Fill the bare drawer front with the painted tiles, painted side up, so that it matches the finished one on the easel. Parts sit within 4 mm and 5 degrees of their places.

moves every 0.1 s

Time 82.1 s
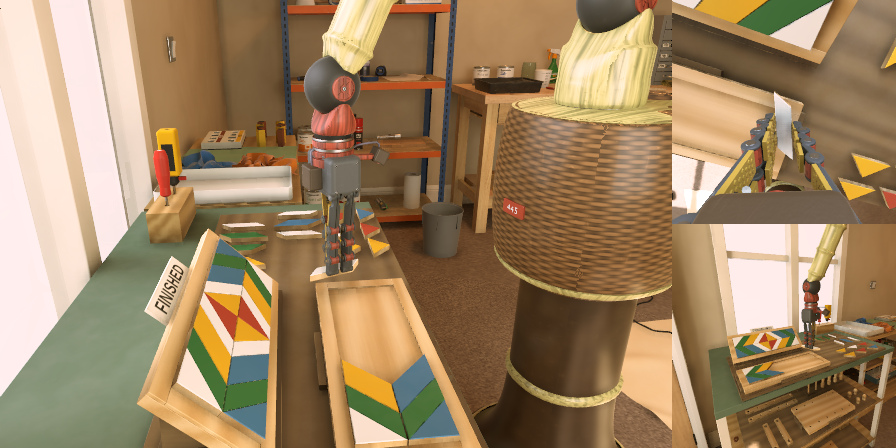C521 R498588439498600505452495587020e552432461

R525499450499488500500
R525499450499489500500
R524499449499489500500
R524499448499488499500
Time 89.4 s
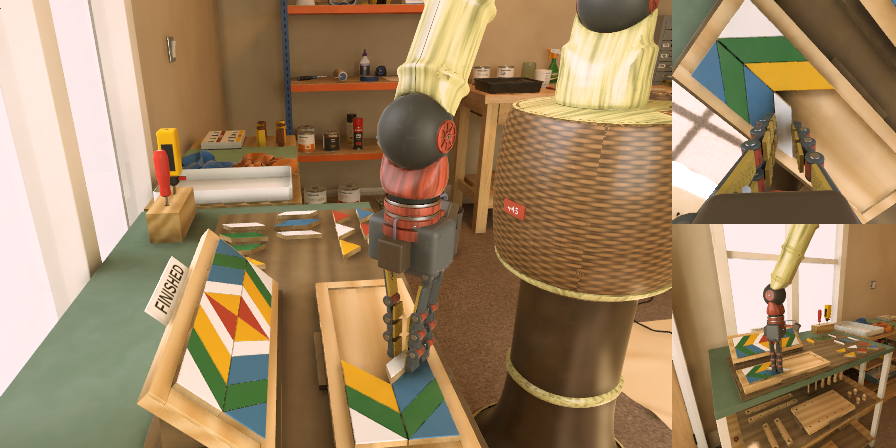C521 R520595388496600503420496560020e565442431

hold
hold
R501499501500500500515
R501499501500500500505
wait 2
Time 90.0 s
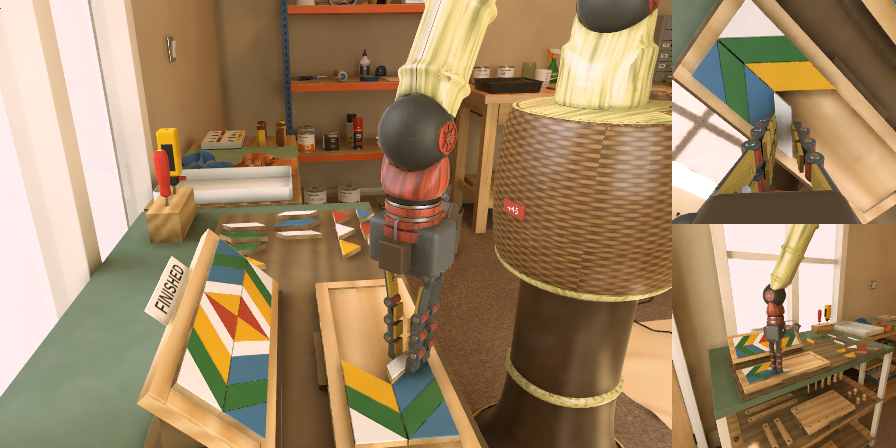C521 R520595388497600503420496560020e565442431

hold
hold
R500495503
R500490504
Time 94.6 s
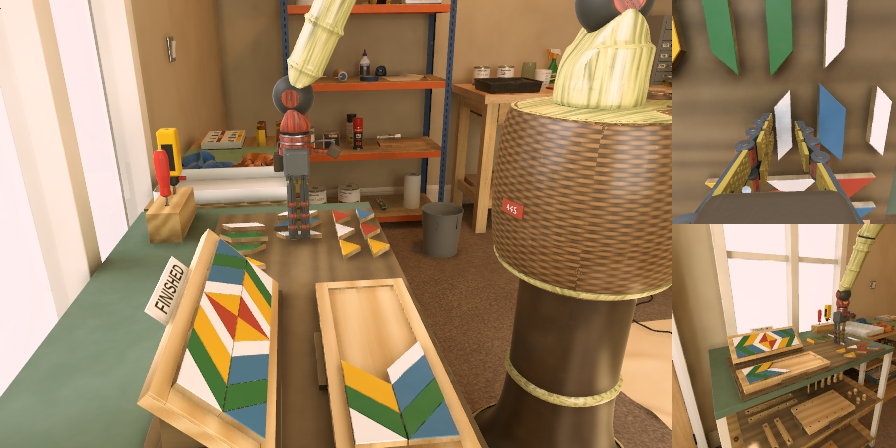C521 R478600508499600504488496599029e536444502

hold
R501498500500500500483
hold
hold
hold
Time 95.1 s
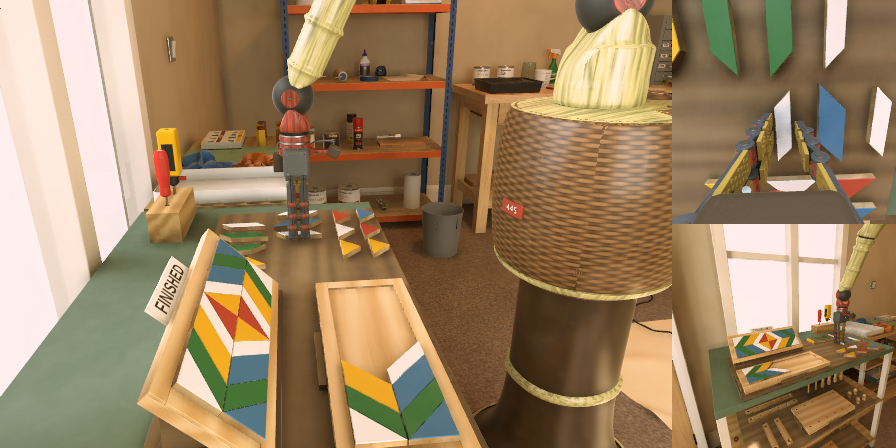C521 R478600508499600504488496599029e536444502

hold
hold
hold
hold
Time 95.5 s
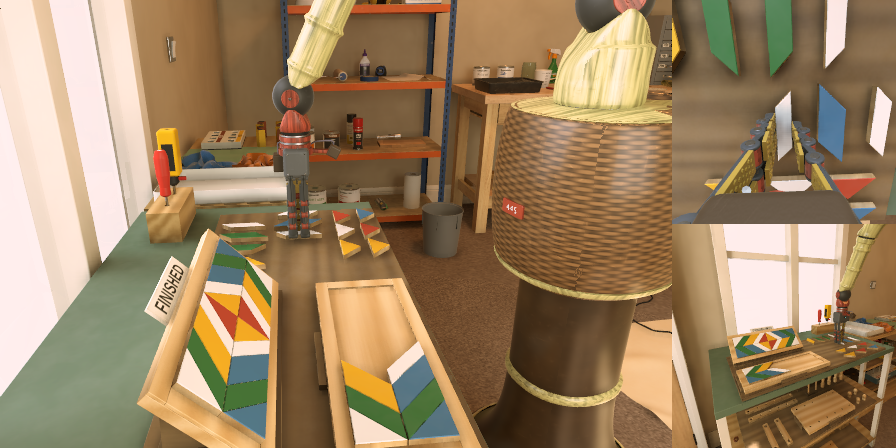C521 R478600508499600504488496599020e536444502

hold
hold
R502492498
R503485496
R505474487501502500500
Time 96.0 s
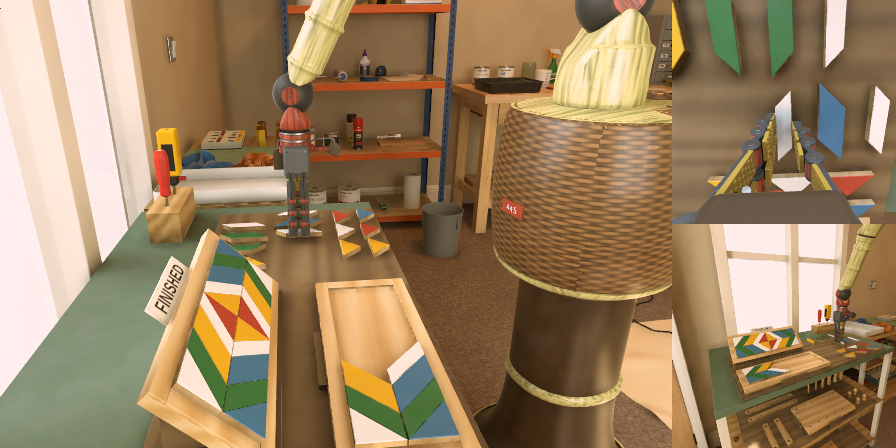C521 R478598508499600504488496599020e537442502

R509470476501504500500
R512476462500507500500
R516487452500509499500
R518496446500510499500
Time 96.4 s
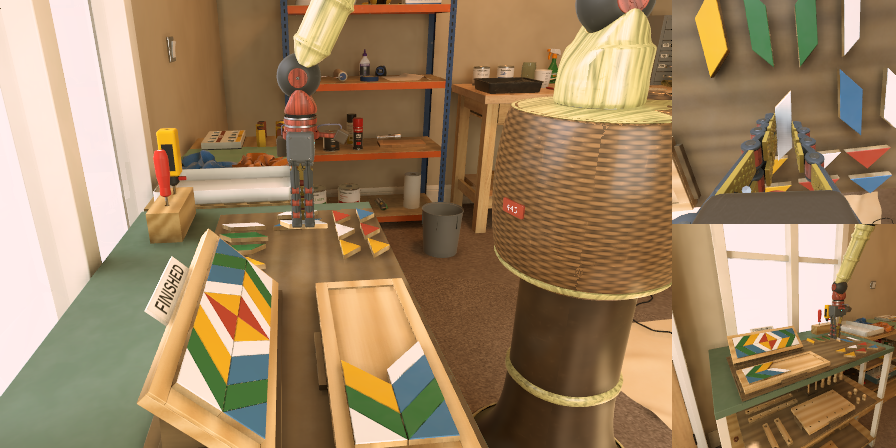C521 R483589494500600505497495600020e542434493

R518498444499510500500
R520499443499510500500
R520499443499510500500
R518500443499510500500
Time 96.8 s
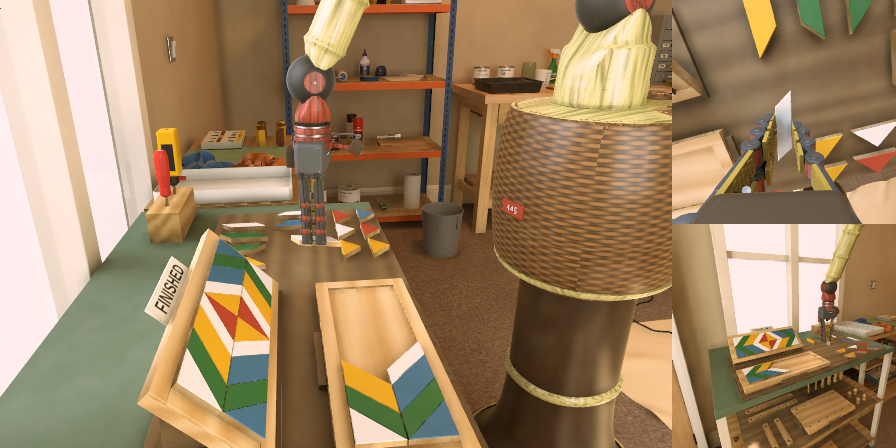C521 R491589472500600505511495599020e546433479

R515500444499510500500
R514500445499510500500
R514499445499510500500
R514499445499511500500
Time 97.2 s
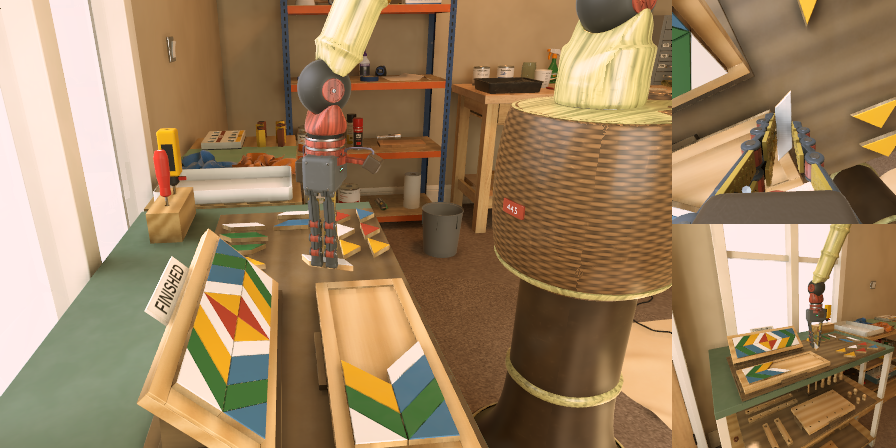C521 R497590449501600506525494597020e549433466

R513499444499511500500
R512499444498510500500
R512499444498510500500
R512498443499510500500
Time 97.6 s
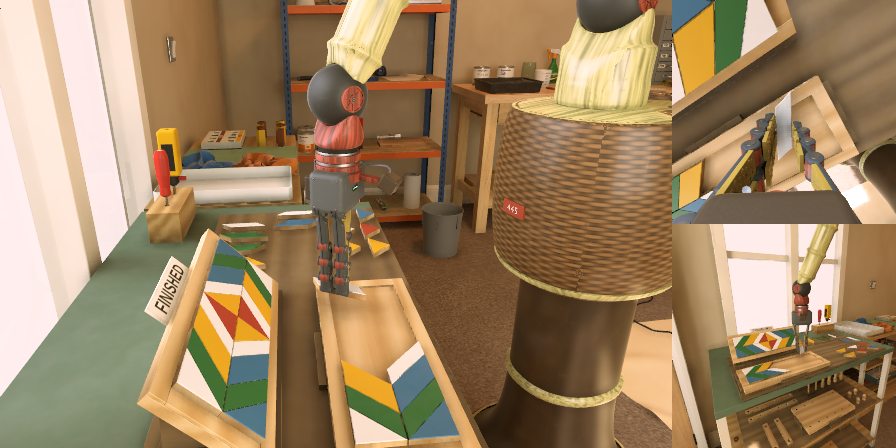C521 R503590426501600505539495592020e553436452

R512497442499510500500
R511497442499510499500
R510497444499510500500
R508499451499510500500
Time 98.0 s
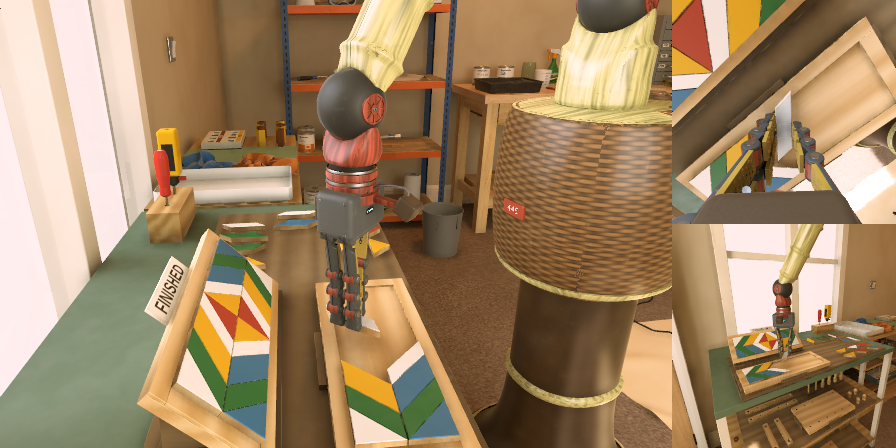C521 R508590402502600505551494586020e557440440

R507502460499510500500
R505504474498508500500
R504506486499505500500
R502503495
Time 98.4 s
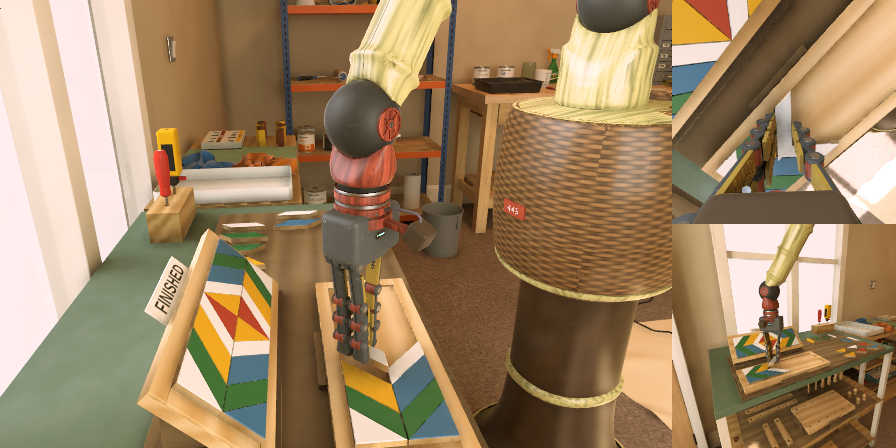C521 R511592389503600504561495579020e559444433

hold
hold
hold
R500498501
hold
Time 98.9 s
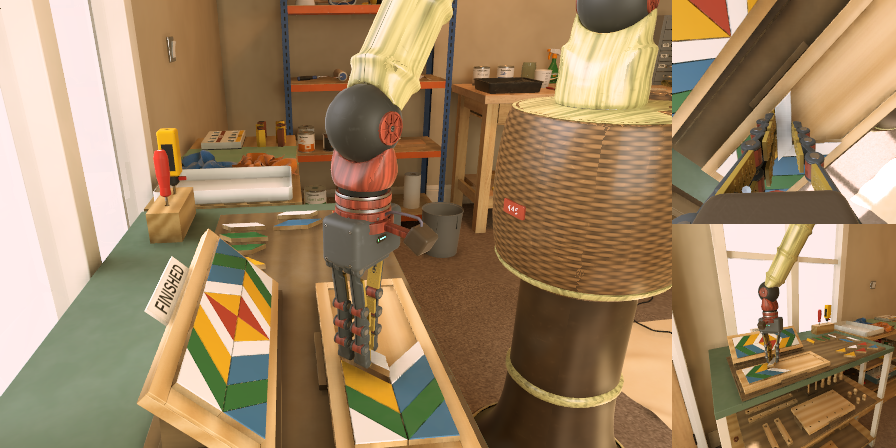C521 R511592389503600504561495579020e559445433

hold
R499498503
hold
hold
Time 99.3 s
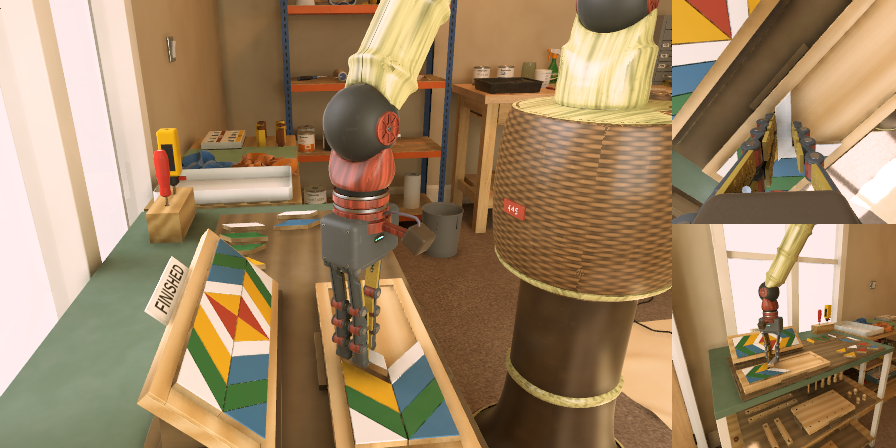C521 R510592389503600504561495579020e559445433

hold
hold
R502500500500501500500
R503502499
R503503499
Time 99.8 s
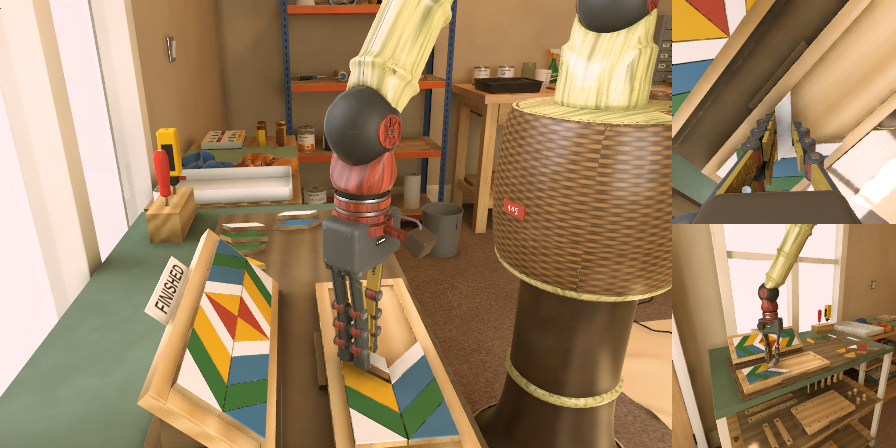C521 R511593389503600504562495579020e559446432

R502503500
R501502501
hold
R501499500499501501500
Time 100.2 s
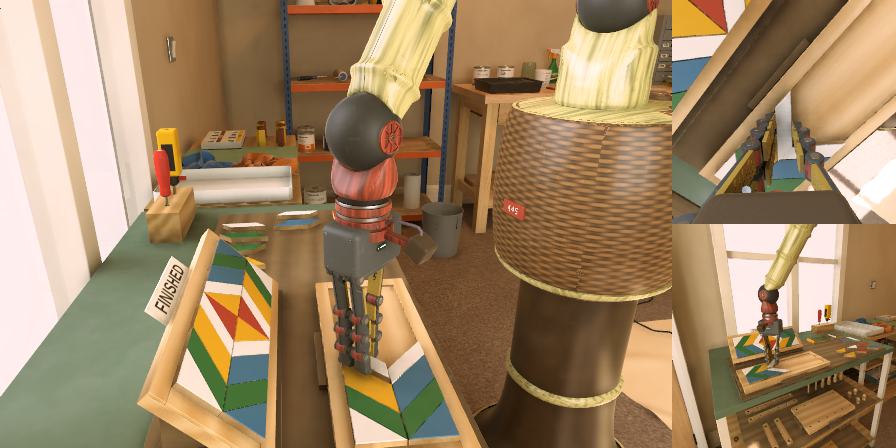C521 R511595388503600504562495579020e559447432

R502498500
R503498499
R502498499500500500500
hold
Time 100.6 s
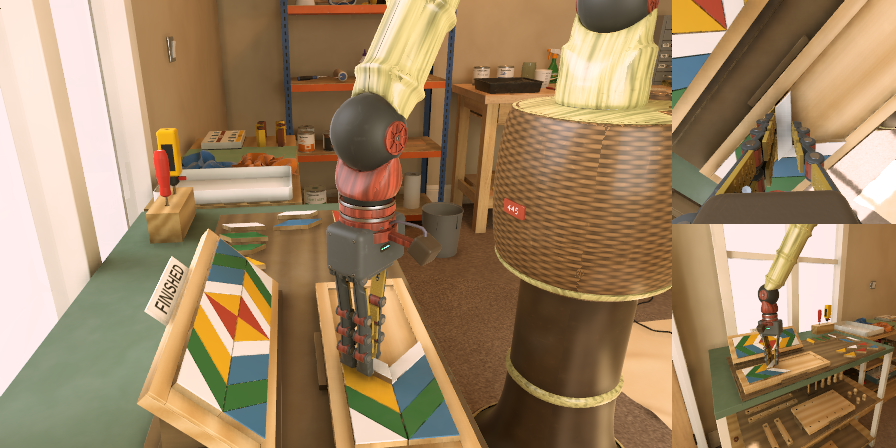C521 R512595388502600504562496578020e559447432

hold
R501498501
hold
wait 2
R500499501
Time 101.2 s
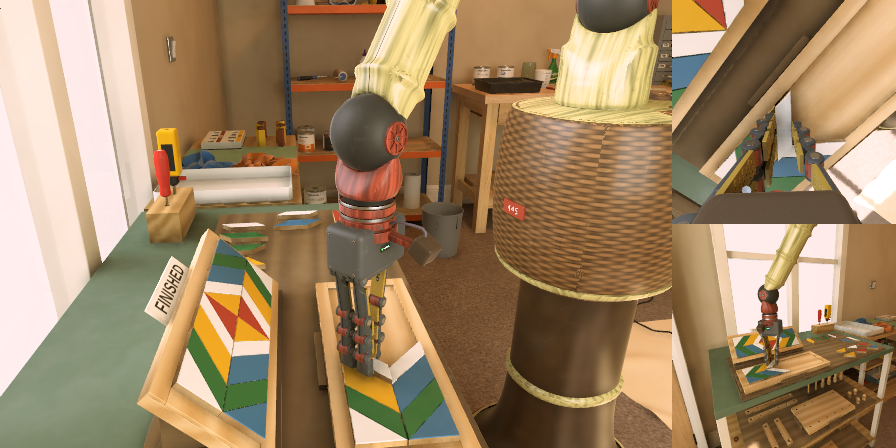C521 R512595388502600504562496578020e559447431

hold
hold
hold
R501499502
R500499502
